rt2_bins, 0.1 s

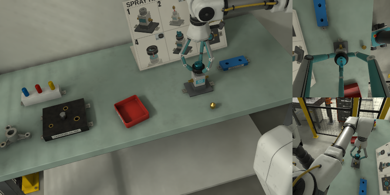R 587 -107 965, -1 0 -100, -67 74 1, 42, tips 0 -27 198, 24 14 199, -24 14 199. Base. Camera -157 396 1769, 64 -23 -73, -45 -88 -12

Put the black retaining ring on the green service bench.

0 128 128 128 128 128 170 214 128 128 128 128 128 128 128 128 128 128 128 128
